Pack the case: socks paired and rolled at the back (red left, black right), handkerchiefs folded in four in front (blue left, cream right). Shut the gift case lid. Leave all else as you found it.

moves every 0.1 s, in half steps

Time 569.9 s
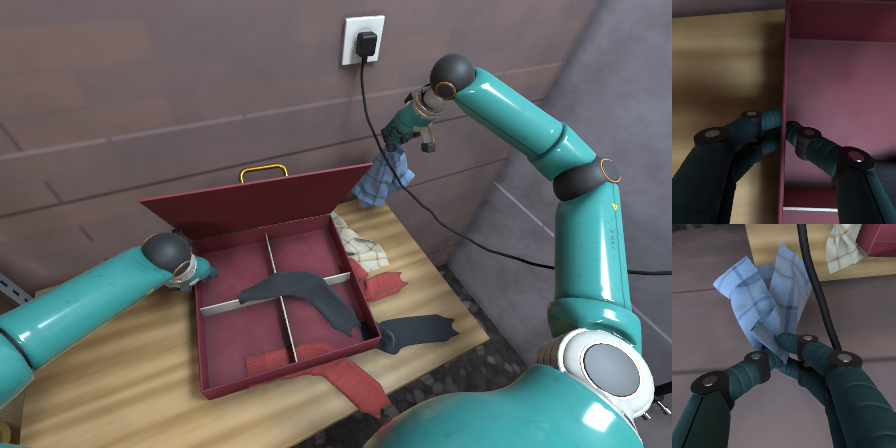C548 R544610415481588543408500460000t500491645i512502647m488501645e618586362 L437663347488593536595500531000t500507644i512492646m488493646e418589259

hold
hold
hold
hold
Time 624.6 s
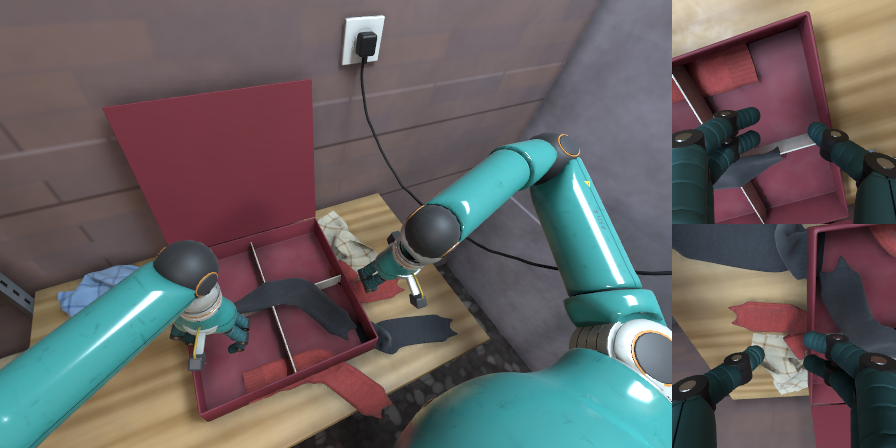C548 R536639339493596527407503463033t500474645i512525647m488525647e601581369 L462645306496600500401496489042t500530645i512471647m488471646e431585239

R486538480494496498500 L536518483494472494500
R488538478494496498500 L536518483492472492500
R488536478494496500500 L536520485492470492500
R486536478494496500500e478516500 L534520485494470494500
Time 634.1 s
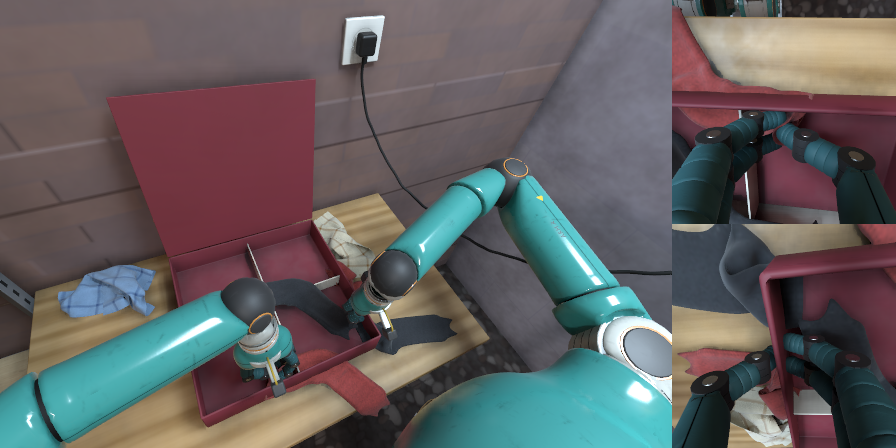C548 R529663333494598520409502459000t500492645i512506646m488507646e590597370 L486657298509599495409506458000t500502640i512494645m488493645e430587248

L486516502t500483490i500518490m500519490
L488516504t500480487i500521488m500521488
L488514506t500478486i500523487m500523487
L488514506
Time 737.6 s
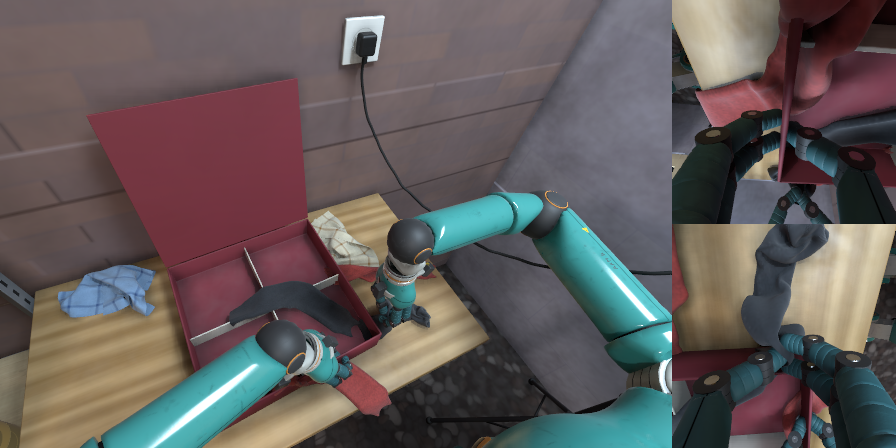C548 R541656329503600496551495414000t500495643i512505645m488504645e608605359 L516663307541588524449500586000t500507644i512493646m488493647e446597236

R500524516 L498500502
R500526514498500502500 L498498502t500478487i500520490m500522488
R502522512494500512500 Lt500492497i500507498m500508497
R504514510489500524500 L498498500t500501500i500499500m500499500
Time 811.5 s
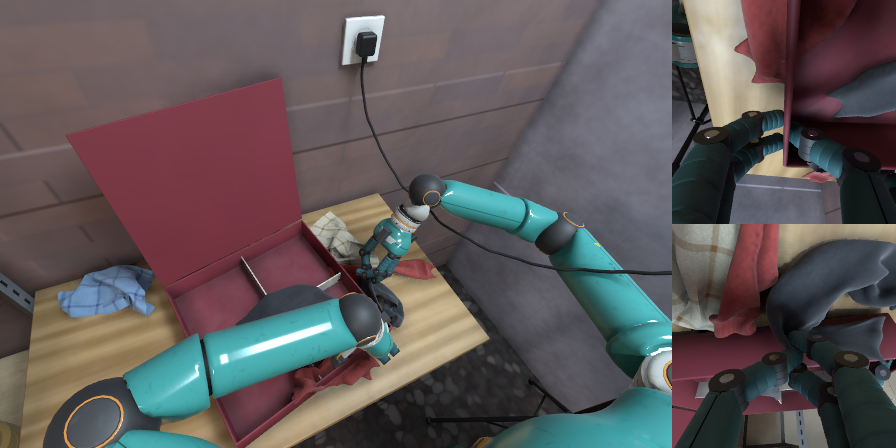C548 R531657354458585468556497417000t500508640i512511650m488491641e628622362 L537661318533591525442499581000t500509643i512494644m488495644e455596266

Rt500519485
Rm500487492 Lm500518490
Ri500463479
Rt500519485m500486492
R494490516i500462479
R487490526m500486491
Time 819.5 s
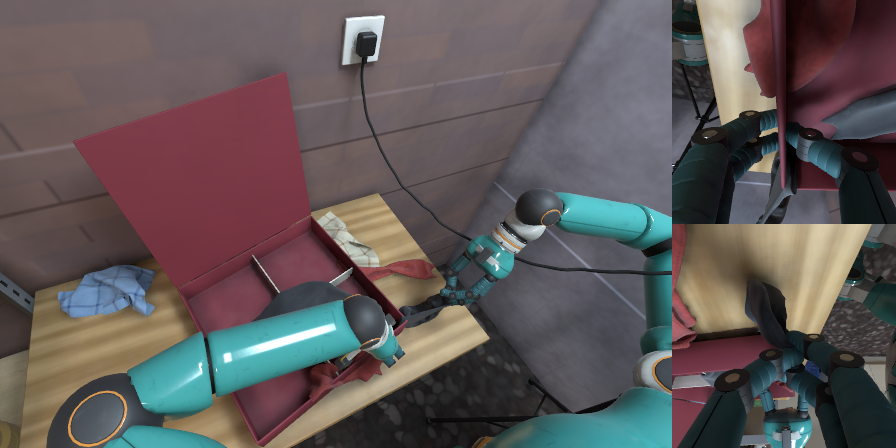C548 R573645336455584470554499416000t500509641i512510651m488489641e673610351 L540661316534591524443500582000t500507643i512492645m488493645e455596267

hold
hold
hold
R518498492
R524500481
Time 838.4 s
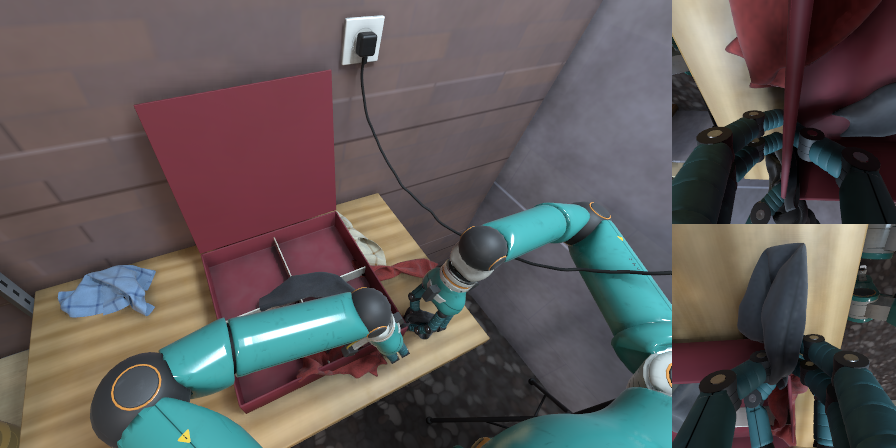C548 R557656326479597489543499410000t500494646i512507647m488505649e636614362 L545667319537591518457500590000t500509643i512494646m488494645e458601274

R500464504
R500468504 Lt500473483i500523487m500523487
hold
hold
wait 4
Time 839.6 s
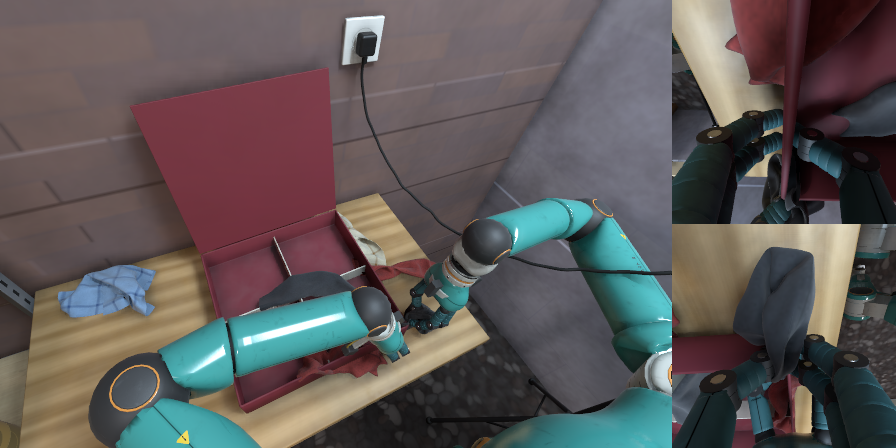C548 R557652326479597489543499410000t500495646i512507647m488503648e636612363 L545666320538591519458499591000t500508643i512494646m488494645e458600274

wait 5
R502476502
R502468502
R500462504
R500466504
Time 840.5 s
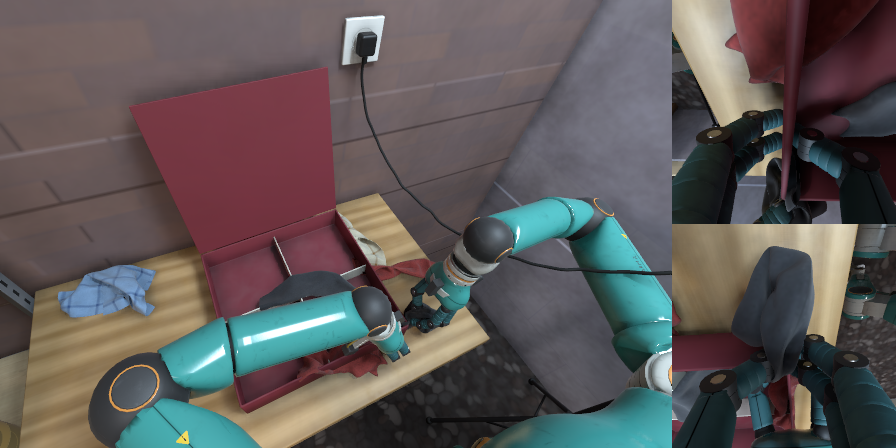C548 R557651326479597489543499410000t500495646i512507647m488503648e635611363 L545665320538591519458499591000t500508643i512494646m488494645e458600274

hold
hold
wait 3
R502462506
R502452508
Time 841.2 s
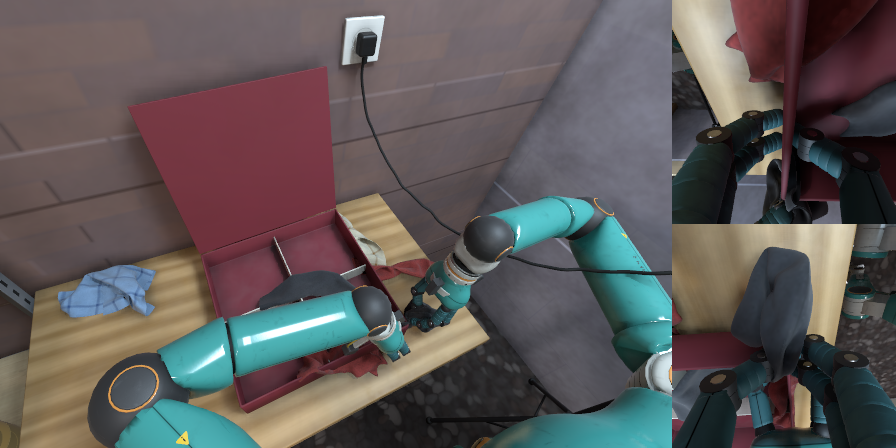C548 R557650326479597489543499410000t500495646i512507647m488503648e635610363 L546665320538591519458499591000t500508643i512494646m488494645e458600274

R502446508500502504500
R502444508
Ri500472483
R502462506
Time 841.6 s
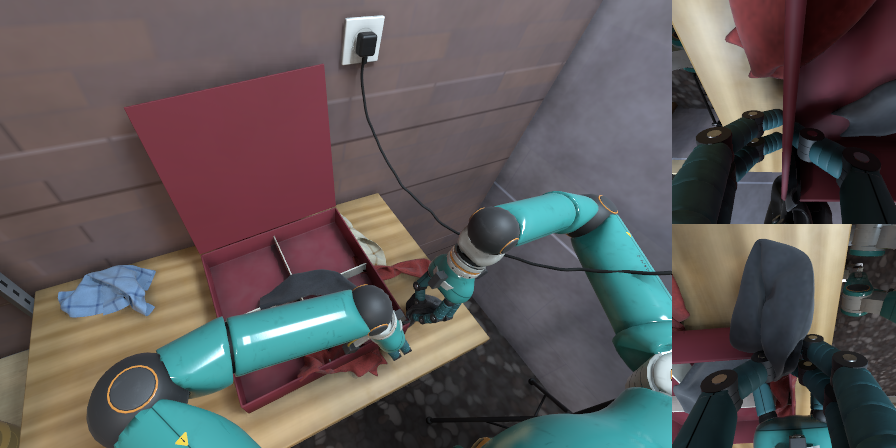C548 R557646327479597489542499409000t500496646i512507648m488504649e635609363 L546664320538590520458498591000t500508643i512493646m488494645e458600274

hold
hold
hold
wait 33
R502458504
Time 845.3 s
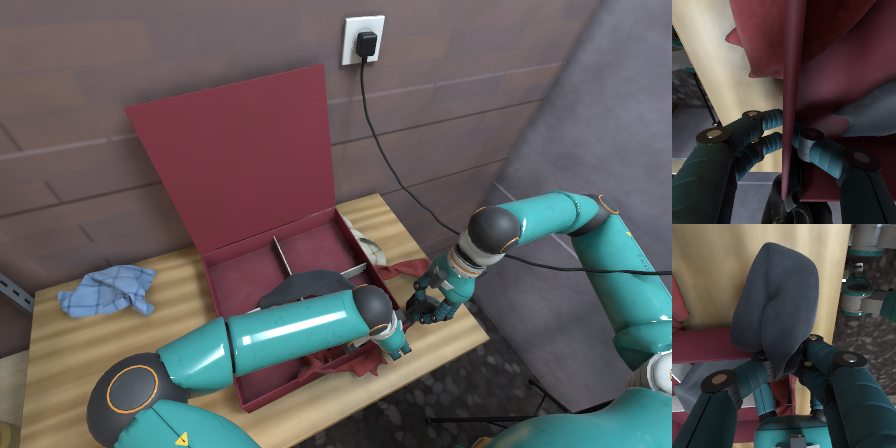C548 R557646327479597489542499409000t500496646i512506648m488504649e635608363 L546664320538590520458498591000t500508643i512493646m488494645e458600274

R502450504
R502450506e506468498
Le502512506
hold
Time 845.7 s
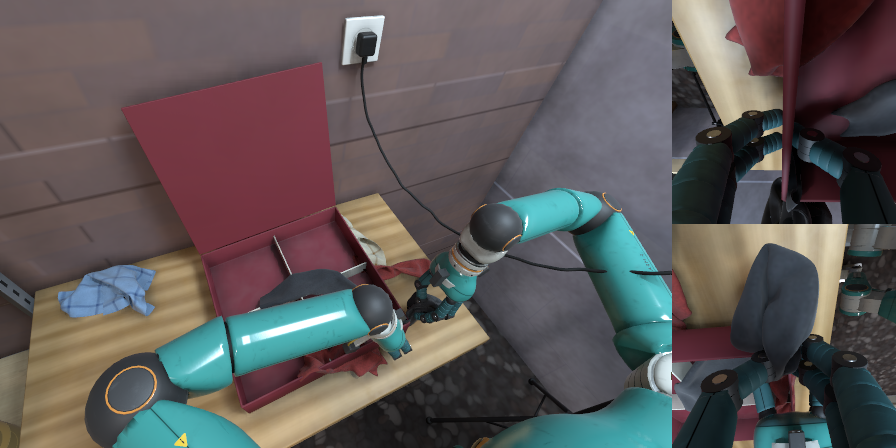C548 R557644327479597489542499409000t500496646i512507648m488505649e635607362 L546663320539590520458498591000t500508642i512493646m488494645e458599273

Ri500472482
Rm500469480
R500462506
hold
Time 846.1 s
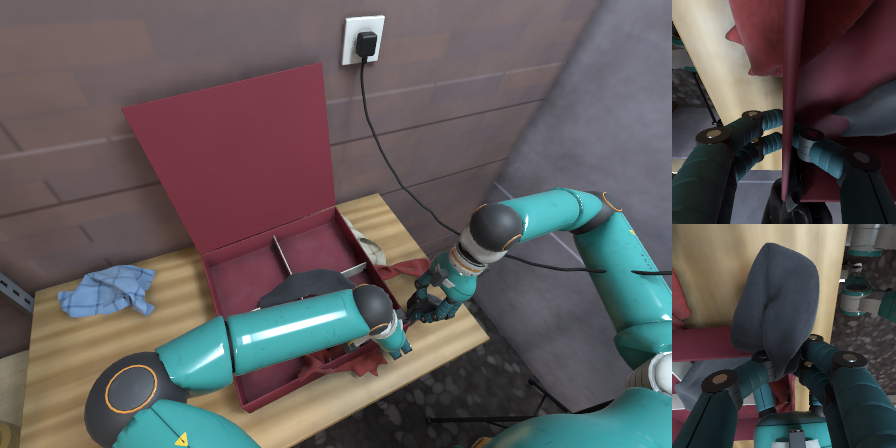C548 R557644327479597489542499409000t500496646i512507648m488505649e635606362 L546663320539590520458498591000t500508642i512493646m488494645e458599273

hold
R502452506
R502464502
R502480502
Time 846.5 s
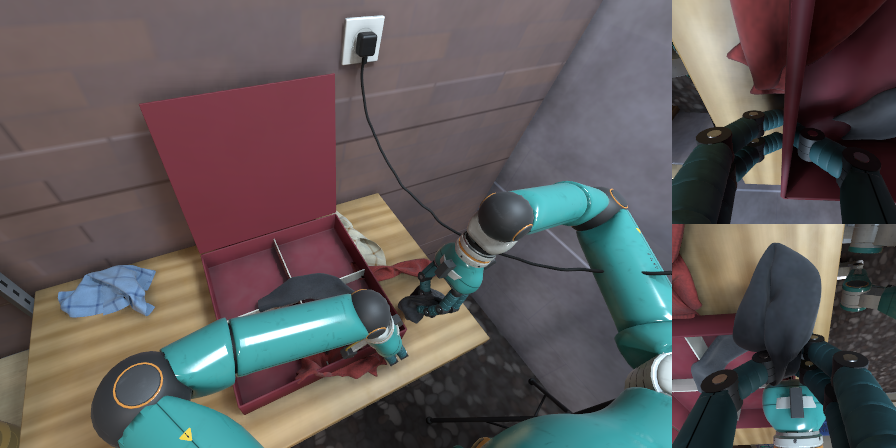C548 R557638327477597490542500409000t500497645i512507648m488505649e635603362 L545669319537591517457500590000t500509643i512494646m488494645e459601274

Rt500530479i500473485m500471482 Lt500475484i500522488m500521488
Rt500525484i500477488m500475485 Lt500480489i500517491m500517491
Rt500520489i500482491m500480489 Lt500481490i500516492m500516492
Rt500516492i500485493m500483491
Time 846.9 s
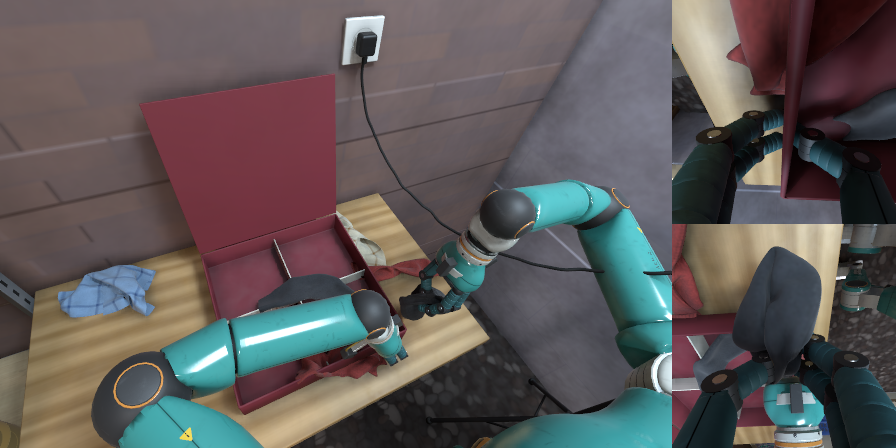C548 R557637327477597490542500409000t500497645i512508648m488505649e636603362 L545669319537591517457501590000t500509643i512494646m488494645e459601274

hold
R500502500t500517491
hold
R500502500
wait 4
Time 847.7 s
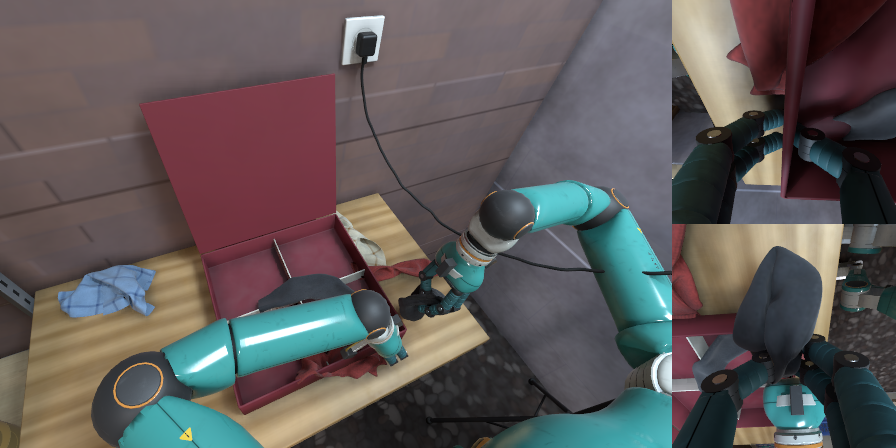C548 R557638327477597489542500409000t500497645i512508648m488505649e636603362 L545669319537591517457501590000t500509643i512494646m488494646e459601274

R492478520
R485456542
R483446550
R483448550
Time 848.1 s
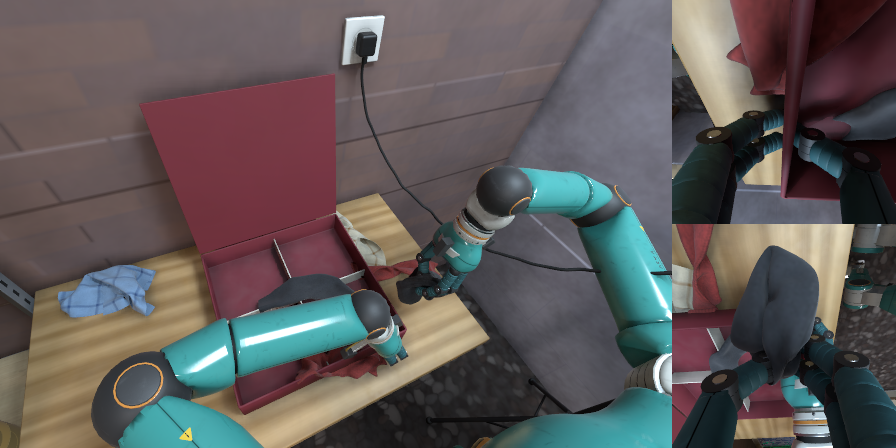C548 R555631333477597489542500409000t500497645i512508648m488505649e634600362 L545669319537591517457501590000t500509643i512494646m488494646e459601274

R475462551500502502500
R467474555498504504500
R465480559498506504500t500518490i500483492m500481490
R467480561498506504500t500517491i500484492m500482490
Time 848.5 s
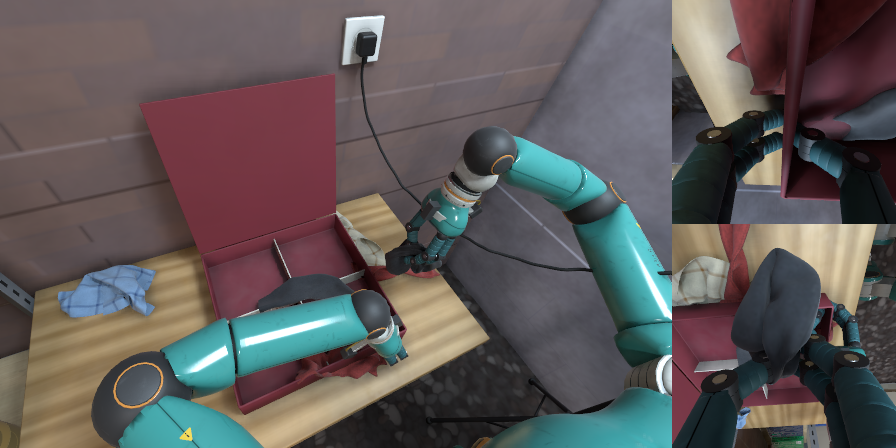C548 R548623346475596488540499408000t500497645i512508648m488505649e630599362 L545669319537591517457501590000t500509643i512494646m488494646e459601274

R467482559498506504500e476488497
R465482559498506504500
R463482557498504504500m500482491
R463484555498504502500t500518490i500482492m500481490
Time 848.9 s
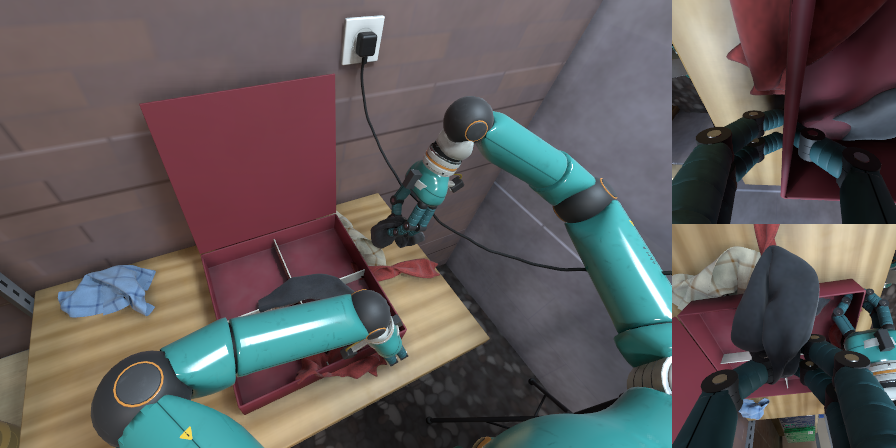C548 R540619359472595487537498407000t500497645i512508648m488505649e623597361 L545669319537591517457501590000t500509643i512494646m488494646e459600274

R451488549500504502500t500521487i500480490m500478488
R439496541t500518490i500482492m500481490
R433500535t500521488i500480490m500478488 Lt500480489i500515493
R433500535t500524485i500477488m500476486
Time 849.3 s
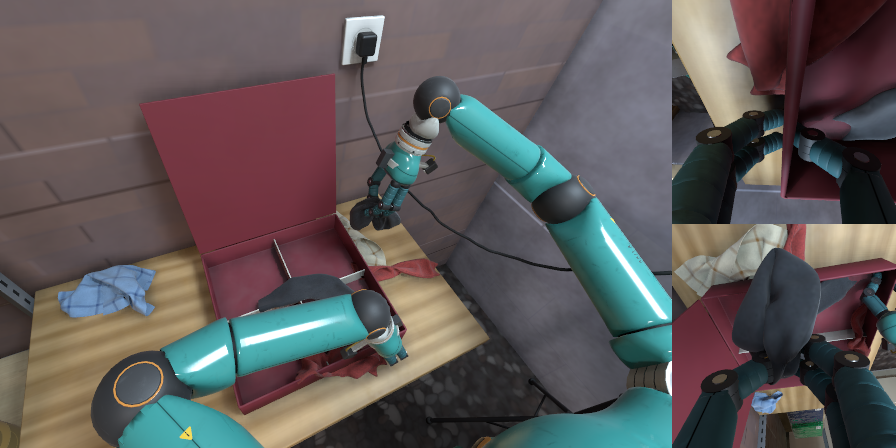C548 R530617368472595486535497406000t500497645i512508648m488505649e610594358 L545669319537591517457500590000t500509643i512494646m488494646e459600274

R431498534t500527482i500475486m500473484
R431500530t500530480i500473485m500471483
R444516521t500532477i500471483m500469480
R456530511
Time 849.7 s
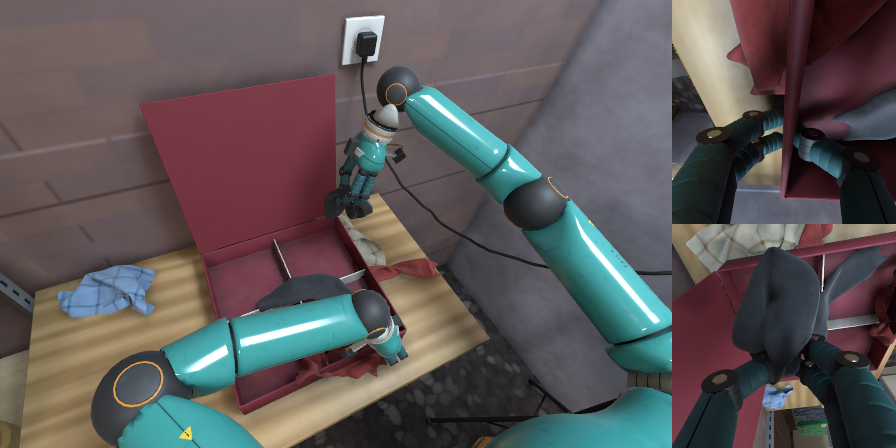C548 R516618375472595486535497406000t500497645i512508648m488505649e592591350 L545669319537591517457501590000t500509643i512494646m488494646e459600274

R462538509t500530479i500472484m500471482
R464536509t500527482i500475486m500473484
R476532505t500522487i500479490m500478488
R488530502t500516491i500484493m500482491
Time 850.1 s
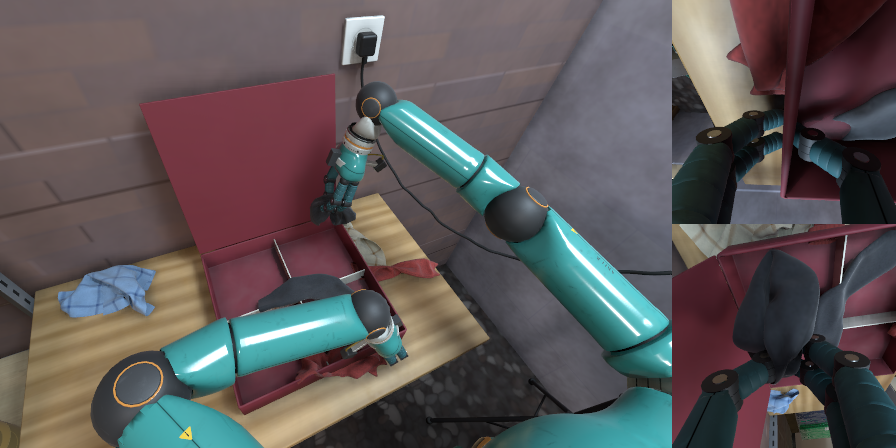C548 R507626377472595487535498406000t500497645i512508648m488505649e584593346 L545669319537591517457500590000t500509643i512494646m488494646e459600274

R496530500
R496530498
R496530498
R496532498
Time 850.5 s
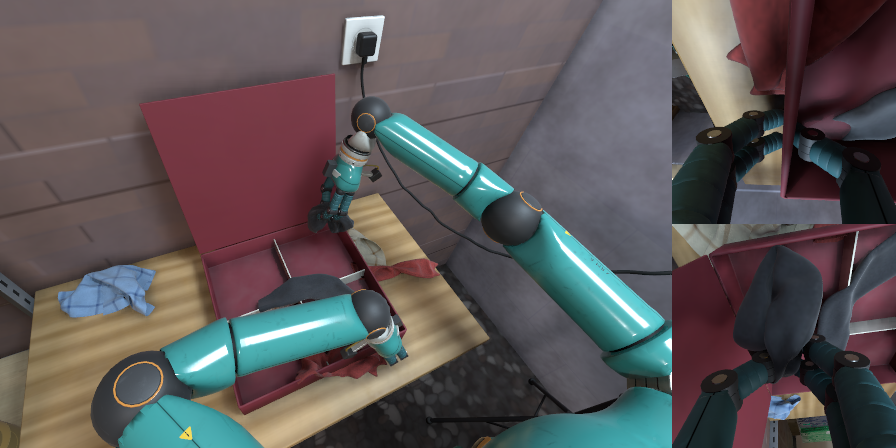C548 R506633376471595487535498406000t500497645i512508648m488505649e585597347 L545669319537591517457500590000t500509643i512494646m488494646e459600274

R494536498
R490542498
R488546496e500520502
R488546494e500520502
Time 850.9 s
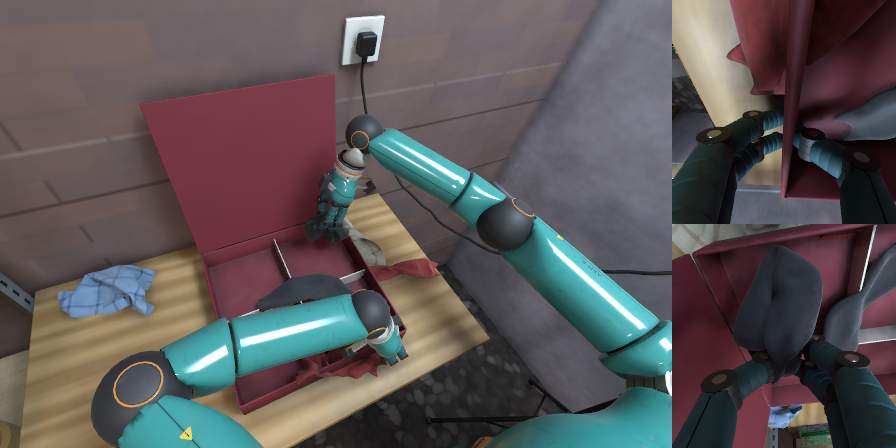C548 R504642376471595487535498406000t500497645i512508648m488505649e585602348 L545669319537591517457500590000t500509643i512494646m488494646e459601274

R490544496e498522500
R488542494 Lm500517491
R486546494
R484542494
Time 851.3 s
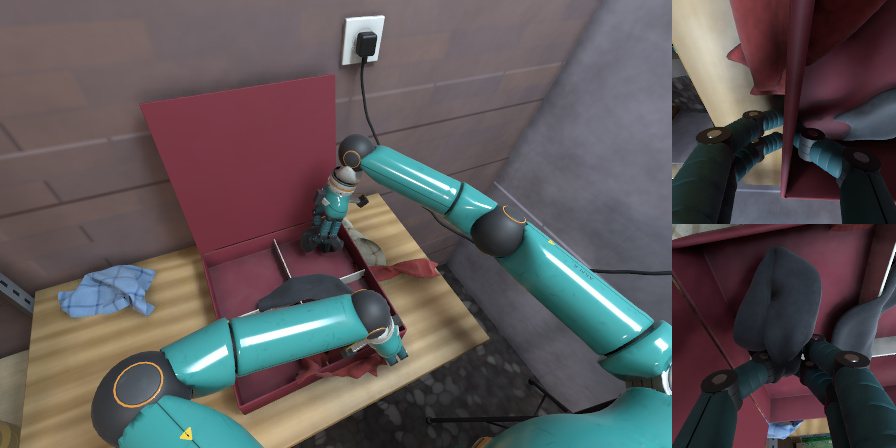C548 R502652375471595487535498406000t500497645i512508648m488505649e584607348 L545669319537591517457501590000t500509643i512494646m488494646e459601274

R484542494
R484544492
R484544492
R484540494
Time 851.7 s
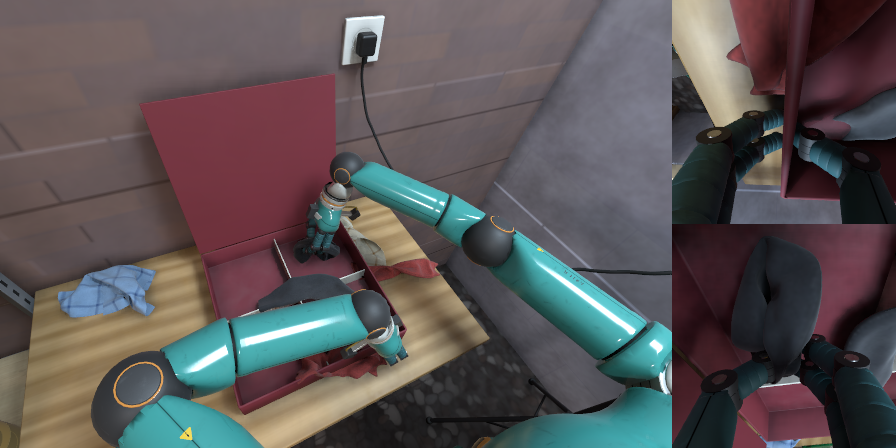C548 R499660373471595487535498406000t500497645i512508648m488505649e581612345 L545669319537591517457500590000t500509643i512494646m488494646e459601274

R490524496
R496508498
hold
hold
R502500498t500516491m500483491 Lt500484492i500511495m500513494
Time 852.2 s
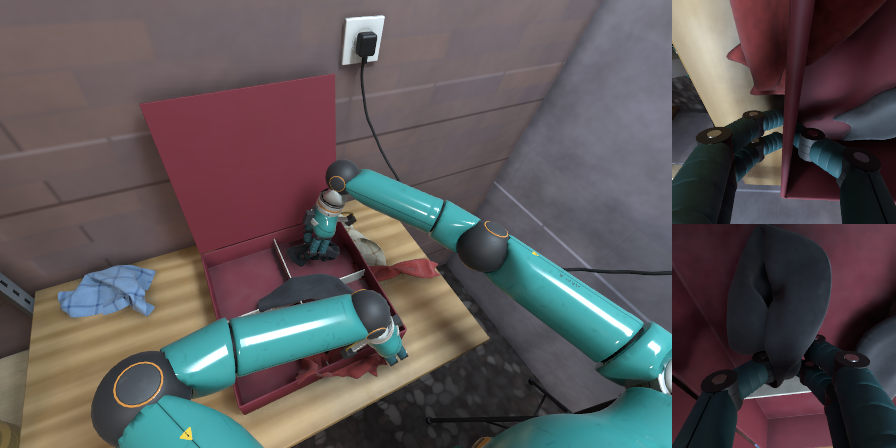C548 R497664372471595487535498406000t500497645i512508648m488505649e579613344 L545669319537591517457500590000t500509643i512494646m488494646e459601274

Rt500511494i500487494m500487493 Lt500495497i500504498m500504498
R504496498t500497498i500500497m500501496 L500496500t500501500i500499500m500499500
R504486496t500496500i500498499m500501498 L500490500
R510466496t500487501i500507499m500510498 L498468500t500501500i500499500m500499500
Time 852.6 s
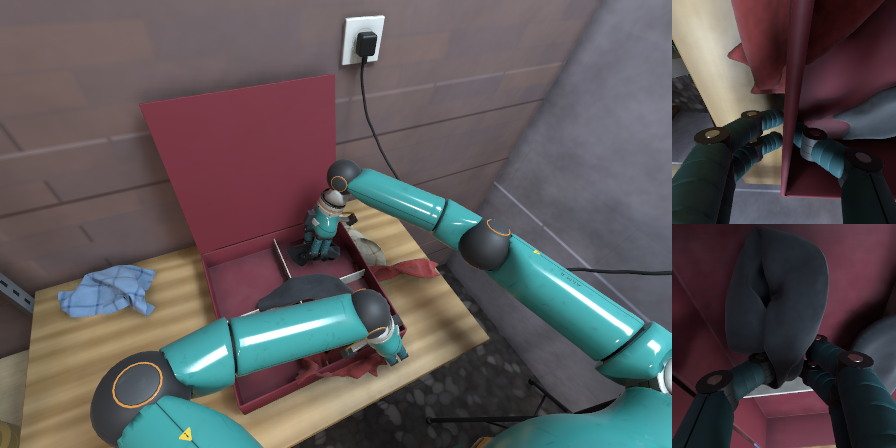C548 R498663372471595487535498406000t500494644i512509647m488507647e581613345 L545668319537591517457500590002t500511644i512492646m488492646e459600274

R516448498t500491501i500504499m500506499 L498448500
R518440500t500486500i500512499m500513499 L496438500500498500500t500505500i500494500m500494500
R522444500t500496500i500504500m500504500 L492442504t500511501i500488500m500488500
R538460503500496498500t500491500i500510500m500510500e539478525 L482462520
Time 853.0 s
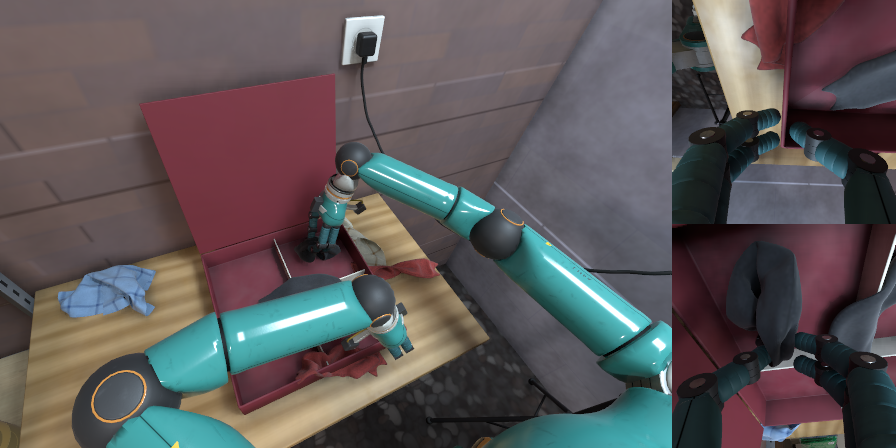C548 R502652372471595487535498406019t500481645i512517646m488517646e586609349 L544656319537591517456500590012t500516644i512487646m488487646e458594271

R556476507502494496500t500496501i500505501m500505501 L473484537t500505501
R566484509504492496500t500492500i500509500m500509500 L469492545t500502501
R568484510504492494500t500496500i500504500m500504500 L467492545
R566482507504492494500t500495500i500506500m500506500 L467492547e502496502
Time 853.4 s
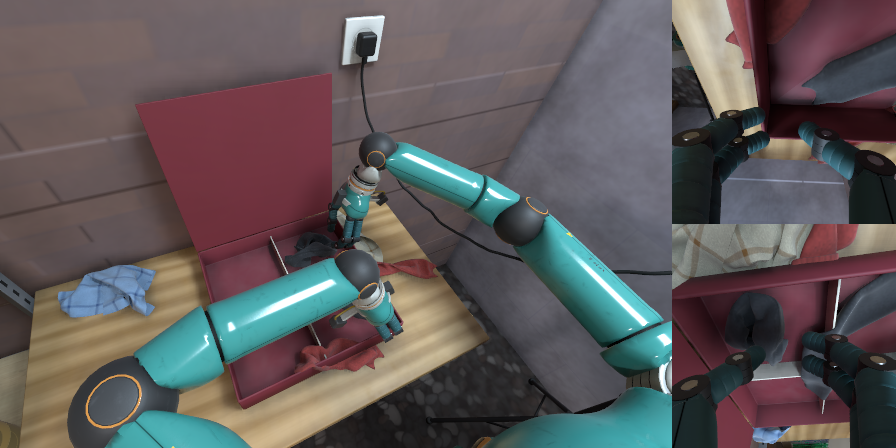C548 R513647373474596489539500408031t500475646i512524646m488524646e599607356 L538653326537591517457501590027t500522645i512475647m488480646e458595271

R566484505502494496500 L469494549
R564498497502496496500t500497500 L471504555
R562512487500498498500t500497500i500503500m500503500 L469514563
R560520485i500502500m500502500e568512516 L464520567
